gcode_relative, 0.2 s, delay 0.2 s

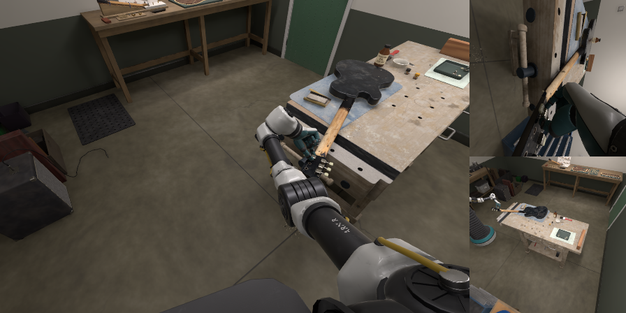R 501 -475 56, -63 -36 -69, 65 -73 -22, 11, tips 15 29 124, 15 66 125, 7 44 63, -10 43 56, -22 42 50. Base. Head -18 48. Camera 68 -28 661, 64 -20 -74, -31 -95 0

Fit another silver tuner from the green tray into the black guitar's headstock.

G91 G1 X1.2 Y-3.2 Z12.1 A0.0 B0.0 C0.0 S12.1
M100 (thumb) -0.1 -1.0 0.0
M100 (middle) -0.5 -0.7 6.6
M100 (ring) 0.1 -1.3 4.8
M100 (little) 0.1 -1.6 4.6
